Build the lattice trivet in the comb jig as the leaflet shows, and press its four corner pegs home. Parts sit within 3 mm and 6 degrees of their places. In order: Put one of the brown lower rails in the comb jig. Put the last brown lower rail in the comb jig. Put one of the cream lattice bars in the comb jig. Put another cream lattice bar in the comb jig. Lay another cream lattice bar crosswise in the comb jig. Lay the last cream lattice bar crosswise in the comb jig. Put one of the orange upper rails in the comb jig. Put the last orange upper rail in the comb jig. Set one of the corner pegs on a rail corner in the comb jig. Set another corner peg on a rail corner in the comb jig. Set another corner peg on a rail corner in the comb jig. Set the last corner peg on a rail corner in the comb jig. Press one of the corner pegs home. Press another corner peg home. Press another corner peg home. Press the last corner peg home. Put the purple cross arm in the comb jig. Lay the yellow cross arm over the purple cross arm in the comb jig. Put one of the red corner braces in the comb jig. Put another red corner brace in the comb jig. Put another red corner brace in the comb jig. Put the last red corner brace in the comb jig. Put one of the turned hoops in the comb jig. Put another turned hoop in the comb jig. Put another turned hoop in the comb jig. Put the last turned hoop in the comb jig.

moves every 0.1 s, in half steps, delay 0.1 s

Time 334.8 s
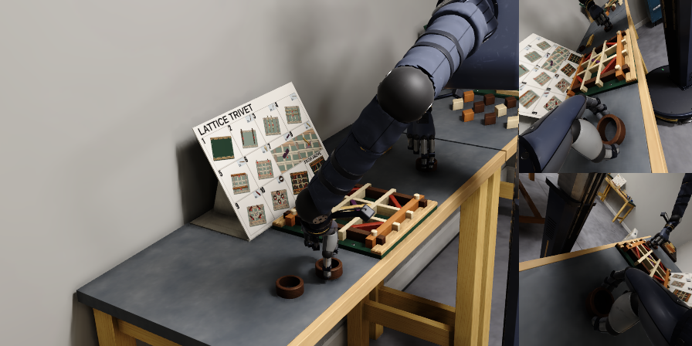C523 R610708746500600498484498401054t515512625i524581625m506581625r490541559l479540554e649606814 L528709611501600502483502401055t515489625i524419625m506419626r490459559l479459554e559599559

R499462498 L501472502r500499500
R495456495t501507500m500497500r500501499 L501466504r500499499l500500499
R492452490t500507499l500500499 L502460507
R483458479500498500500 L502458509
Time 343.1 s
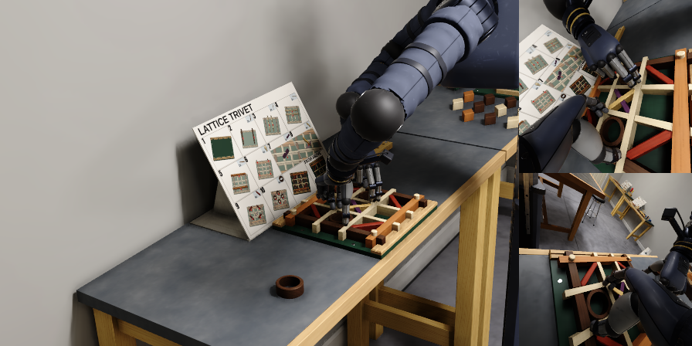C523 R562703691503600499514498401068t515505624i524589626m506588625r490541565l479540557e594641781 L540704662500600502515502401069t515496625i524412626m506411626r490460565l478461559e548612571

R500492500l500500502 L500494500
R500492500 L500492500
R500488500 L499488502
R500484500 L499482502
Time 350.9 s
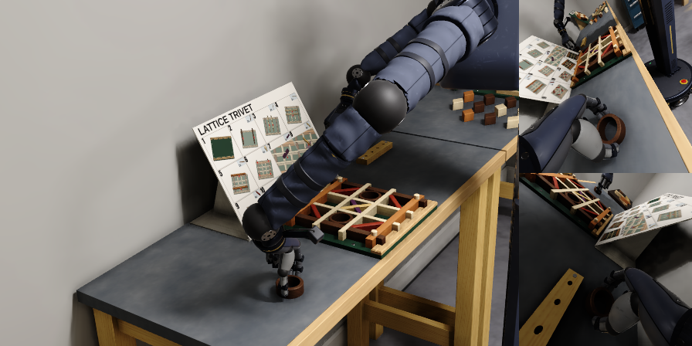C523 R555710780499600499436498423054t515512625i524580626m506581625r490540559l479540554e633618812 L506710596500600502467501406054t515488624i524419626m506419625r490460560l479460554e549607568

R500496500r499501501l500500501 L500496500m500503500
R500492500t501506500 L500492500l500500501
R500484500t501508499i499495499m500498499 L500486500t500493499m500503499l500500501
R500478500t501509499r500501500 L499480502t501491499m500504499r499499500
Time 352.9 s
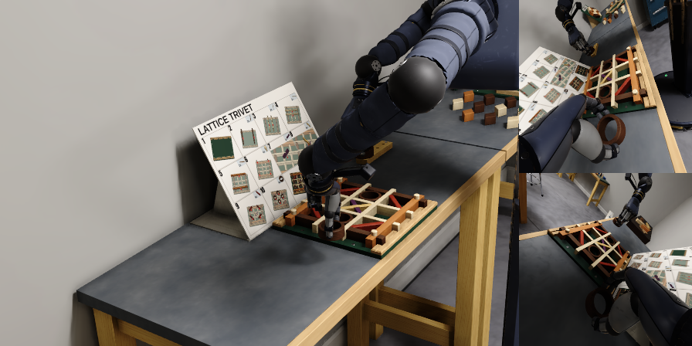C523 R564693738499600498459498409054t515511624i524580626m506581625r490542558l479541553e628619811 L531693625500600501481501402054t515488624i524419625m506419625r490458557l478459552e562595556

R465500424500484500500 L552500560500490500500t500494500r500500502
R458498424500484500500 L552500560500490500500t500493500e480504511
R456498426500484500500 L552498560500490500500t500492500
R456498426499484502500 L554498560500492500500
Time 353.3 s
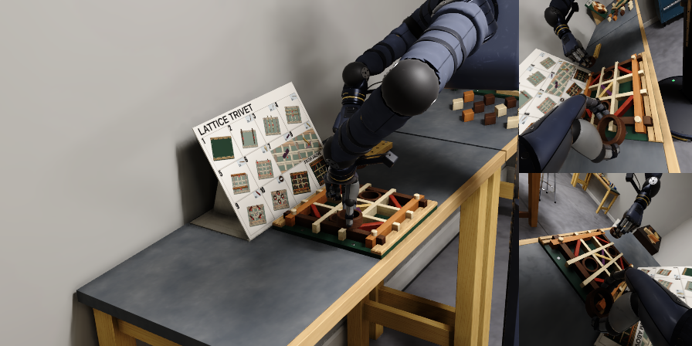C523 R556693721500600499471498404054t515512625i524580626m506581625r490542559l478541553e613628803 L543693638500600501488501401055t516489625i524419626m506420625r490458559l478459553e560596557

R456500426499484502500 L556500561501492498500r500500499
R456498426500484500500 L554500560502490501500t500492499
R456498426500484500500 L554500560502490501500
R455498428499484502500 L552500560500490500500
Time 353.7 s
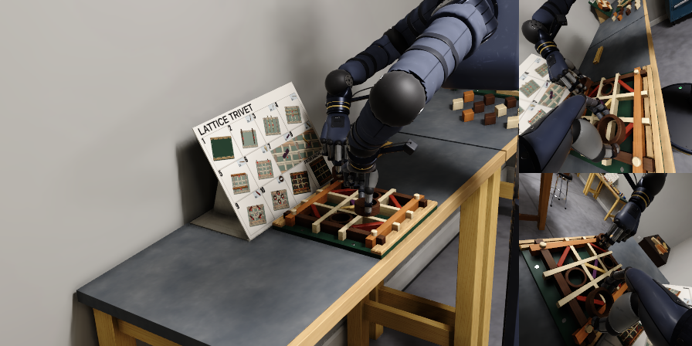C523 R545693702500600498485498401054t515512625i524580626m506581625r490542559l478541553e596634791 L556693654500600501496501400054t515488625i524419626m506420625r490458558l478460553e555602561

R460502433499486502500 L544504553500490500500
R468506444500488500500e449500445 L534508542500492500500
R479514463500492500500e467500460 L520514524t500494500
R489520480499496502500 L509520511502498501500
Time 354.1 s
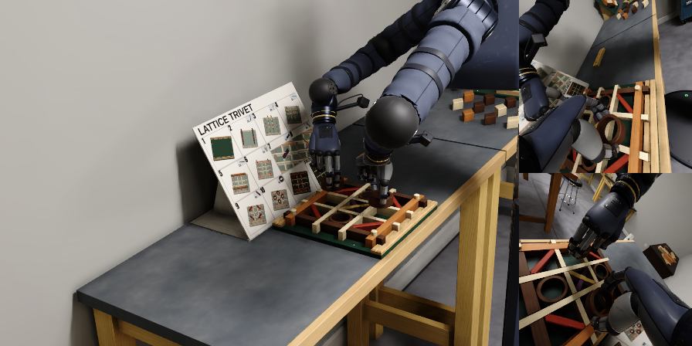C523 R537694688500600499496499400054t515512625i524580626m506581625r490542559l478541553e583636777 L565695664500600501502501400054t515488624i524419626m506419625r490458558l478460553e554614567

R498522493 L503522503r500500501
R502520499 L502520501l501500501
R502514501 L502514501499500502500t500492499
R500510500 L500508500r500500499
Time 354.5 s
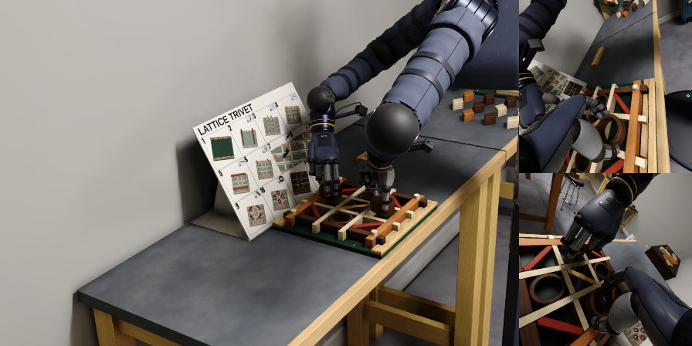C523 R537698687499600498497498400054t515512625i524580626m506581625r490542559l478541553e582637773 L566699665500600502502502400054t515488625i524419626m506420625r490458559l478460553e555618568

L500504500l500499499
R502502501 Lt500493500
Lt500494500
hold
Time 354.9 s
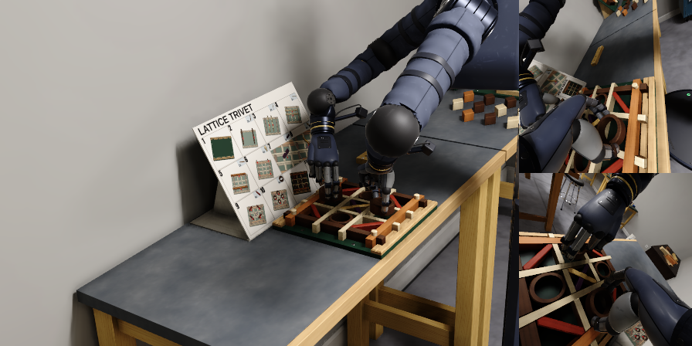C523 R537699687499600498497498400054t515512625i524580626m506581625r490542559l478541553e583638773 L566700665499600501502501400054t515488624i524419626m506420625r490458558l479459553e555619568

L500500500r500500501l500501501
Lt501493500
R500500500502500501500
L500500500501500498500
R499498498502498501500 L499500502
Lt500492499r499500499
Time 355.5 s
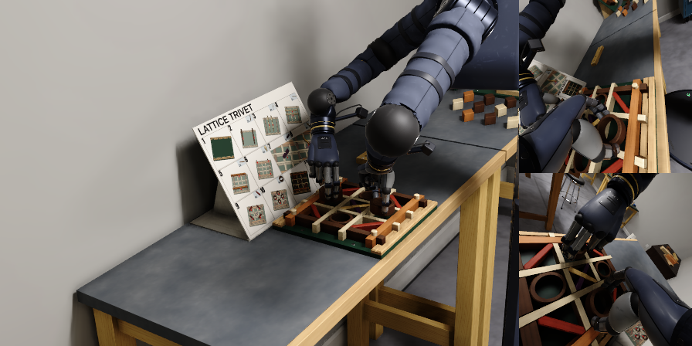C523 R537700687499600499497499400054t515512625i524580626m506581625r490542559l478541553e583638773 L566700665500600501502501400054t516488625i524419626m506420625r490458559l478460553e555619569

R500500500 L499500502i499504499l500499499
R502502501501500502500 L498502499501500498500
R502504501 L500504500
R500504500500500500500 L500504500
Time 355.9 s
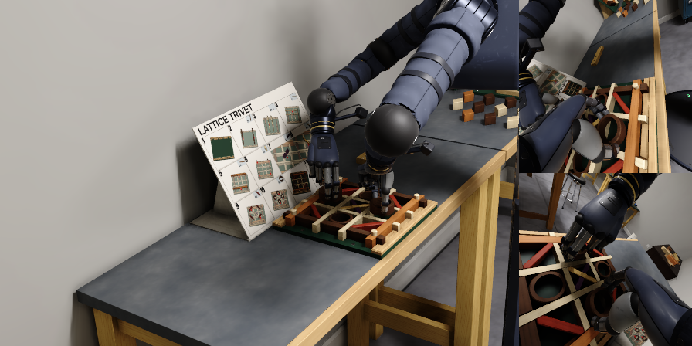C523 R537700687498600500497500400054t515512625i524580626m506581625r490542559l478541553e582638773 L565700665501600502502502400054t515488624i524419625m506420625r490458558l478459553e554619569

R500504500 L500504500t500494500i500503501
R500504500 L500504500r500500501l501501501
R500504500 L500504500i500503500m500503500
R500504500 L500504500
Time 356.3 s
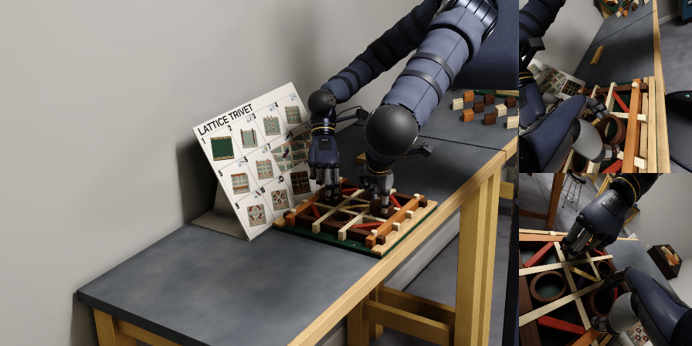C523 R537701687498600500497500400054t515512625i524580626m506581625r490542559l478541553e582638773 L565701665501600502502502400054t515488624i524419626m506420625r489458558l478459553e554619569

R500504500 L502504501t500492499
R500506500 L502504501m500504499
R500506500 L500506500t500493499
R500506500 L500506500t500494500
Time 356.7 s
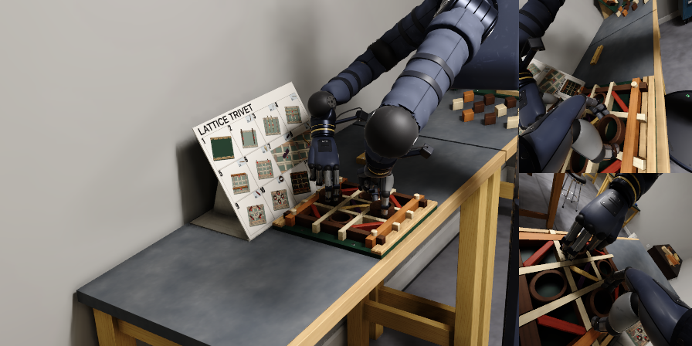C523 R537701687498600500497500400054t515512625i524580626m506581625r490542559l478541553e583639772 L565702665501600502502502400054t515488624i524419625m506419626r490458559l479460553e554620569

R500504500 L500506500m500503500
R500504500 L500504500t500495500
R500504500 L500502500t500494500
L500502500m500503499
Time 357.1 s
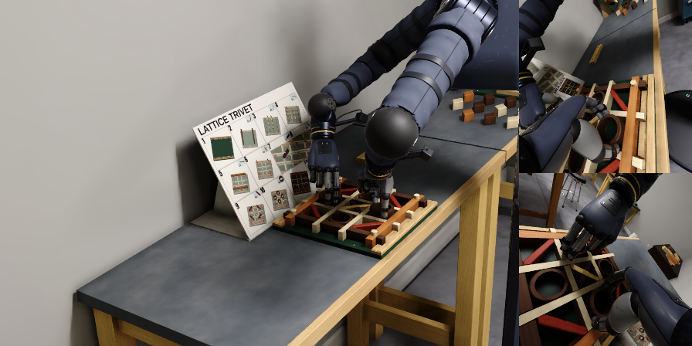C523 R536703687498600500497500400054t515512625i524580626m506581625r490542559l478541553e583639772 L565704665501600502502502400054t515489624i524419625m506420626r490458559l479460553e554620570

hold
hold
Rt500504500i500498500m500499500 Lt500497500i500501500m500501500
Rt500499500i500499500m500499500 Lt501500500i500500501m500500501
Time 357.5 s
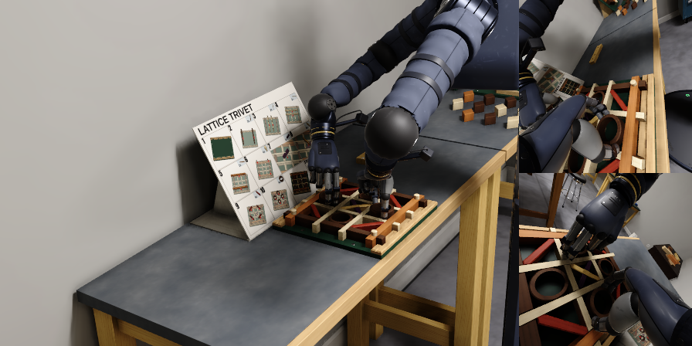C523 R536703687498600500497500400054t515512625i524580626m506581625r490542559l478541553e583639772 L565704665501600502502502400054t515489625i524419625m506420625r490458559l479460553e554620570

Rt500498500i500502500m500502500 Lt500502500i500498500m500498500
Rt500497500i500503500m500503500 Lt500503500i500497500m500497500
Rt500497500i500504500m500505500 Lt500504500i500496500m500496500
Rt500495500i500507500m500506500r500500502l500499501 Lt500507500i500494500m500493500r500500502l500500502
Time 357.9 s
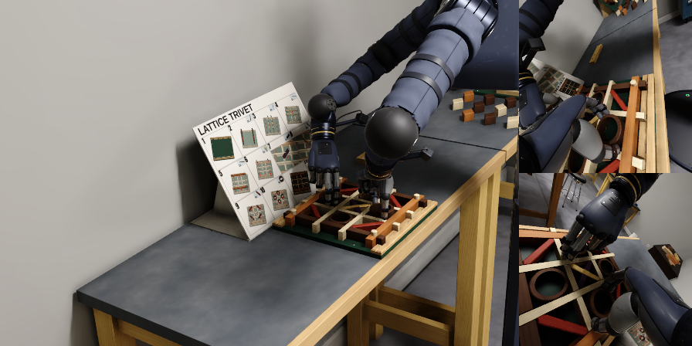C523 R536703687498600500497500400057t515509625i524582626m506582625r490542559l478541553e583639772 L565704665501600502502502400058t515490625i524417626m506418626r490458559l479460553e554620570

Rr500500503l500498503 Lt500507500m500495500r500500503l500501504
Rr500501503l500499504 Lt500506500r500499503
Rt500499500r500500502l501499504 Lr500500502l500501504
Ri499500500r500500502 Lt500505500r500500502l500500502
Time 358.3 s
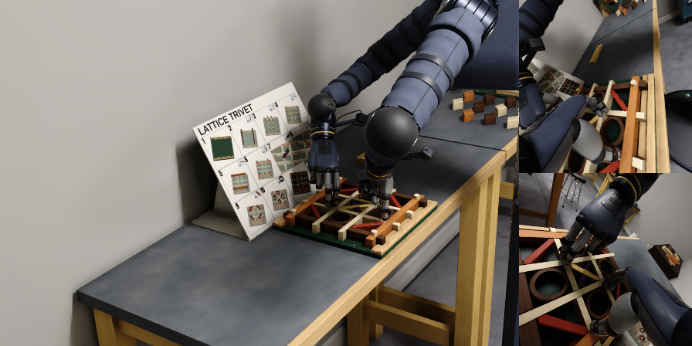C523 R536703687498600500497500400068t515505625i524589626m506588625r490542562l478540556e583639772 L565704665501600502502502400068t515495625i524412626m506412626r490458562l478461557e554620570

Rr500500502l500500502
Rr500500502l500500501 L502498501t501504499r500500502l501500501
R500496500l500500501 L502496501
R501492498r500499501 L500492500t501499500r500501501
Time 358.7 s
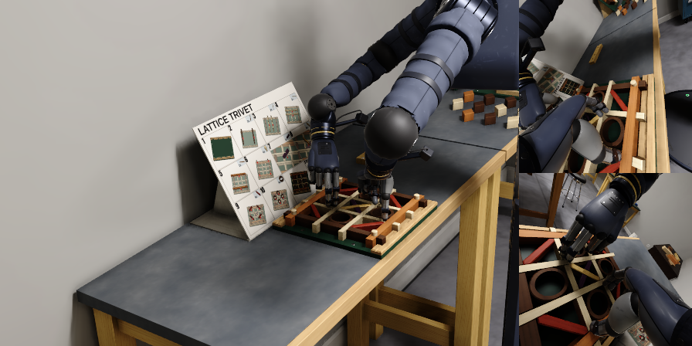C523 R536703687498600500497500400069t515505625i523589626m506588625r490542564l479539559e583639772 L565704666501600502502502400072t515498624i524412626m506412626r490458564l479461559e554620570

R500490500 L500490500t500497500
R500488500r500499501 L500488500r500501501
R500482500r500499501 L500482500t500497500
R499478502 L500476500
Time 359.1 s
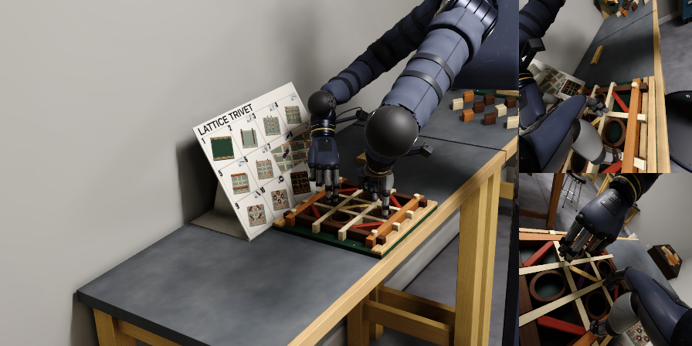C523 R537701687498600500497500400069t515505625i523589626m506588625r490541565l479539559e582638772 L565701665501600502502502400070t515496624i524412626m506412626r490459565l479461559e554619569

R501476502 L500476500t500499500r500501501
R502478501 L500478500
R500484500 L500482500
R501488498 L500488500
